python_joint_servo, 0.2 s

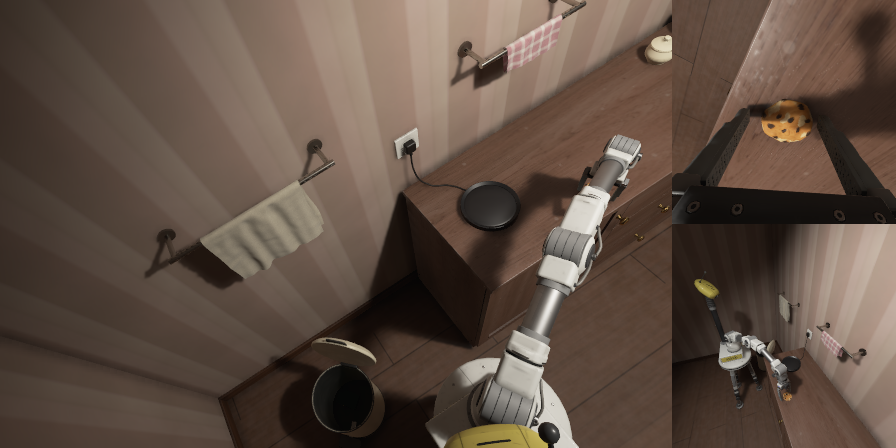R joints 59 67 -15 35 15 70 -5, 343 -647 823, 8 -15 -99, 90 44 1, 80. Torso joints 166. Camera -9 171 1973, 55 -8 -83, -48 -85 -23
arm.servo_j([1.033, 1.163, -0.266, 0.615, 0.269, 1.218, -0.080])
arm.gripper.move(0.080)
torso.move(0.166)

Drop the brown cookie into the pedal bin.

arm.servo_j([1.033, 1.178, -0.270, 0.580, 0.265, 1.232, -0.072])
